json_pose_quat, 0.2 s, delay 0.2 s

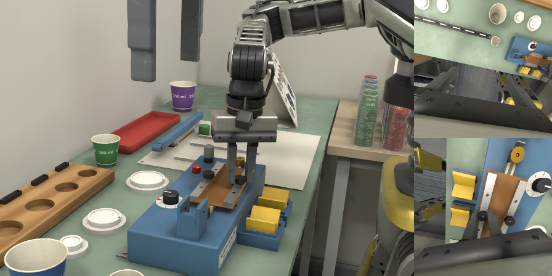R 305 36 914, 0 0 -100, 90 43 0, 21. L 303 394 1182, 0 0 -100, 0 -100 0, 110. Base. Camera 122 837 1261, 28 -90 -32, -95 -31 4
{"right": {"position": [0.305, 0.036, 0.914], "rotation": [0.002, 0.532, 0.847, -0.001], "gripper": 0.021}, "left": {"position": [0.303, 0.394, 1.182], "rotation": [0.001, 1.000, 0.001, 0.000], "gripper": 0.110}, "base": [0.000, 0.000, 0.000]}

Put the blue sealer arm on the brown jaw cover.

{"right": {"position": [0.305, 0.035, 0.914], "rotation": [0.002, 0.719, 0.695, -0.001], "gripper": 0.018}, "left": {"position": [0.302, 0.393, 1.182]}}
